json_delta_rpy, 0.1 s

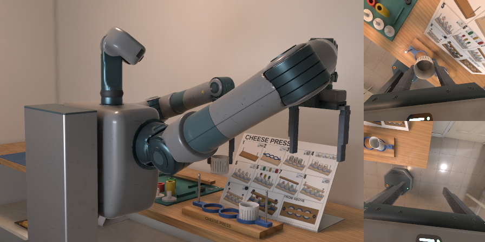R 352 -483 330, 0 0 -100, 0 -100 0, 128. L 523 2 205, 0 1 -100, 74 -67 -1, 64. Base. Camera -814 -1181 592, 69 71 -14, 72 -70 1

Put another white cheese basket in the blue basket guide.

{"right": {"position": {"x": -0.1, "y": -0.3, "z": -0.1}}, "left": {"position": {"x": -2.3, "y": -13.0, "z": -17.8}, "grip": 0.44}}
